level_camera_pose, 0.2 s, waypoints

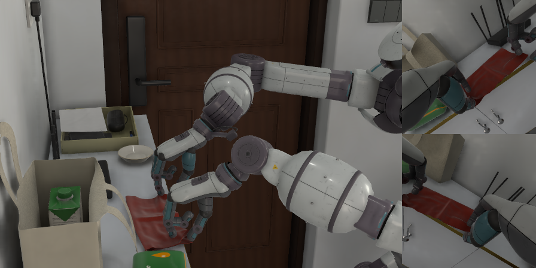R -74 693 1325, -16 98 -11, -95 -18 -24, 9, tips 21 37 154, 24 79 155, 9 54 93. L -32 695 1120, -17 99 -1, 98 17 8, 10, tips 21 -37 153, 24 -79 155, 9 -54 93. Camera 1679, 1 37 93, 100 -1 0
R482673581484598489405482476009t500500500i500500500m500500500 L492674530483599499598517508010t500500500i500500500m500500500

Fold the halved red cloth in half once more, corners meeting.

R482672581484598489405482476009i499499500 L494674530483599499598517508010
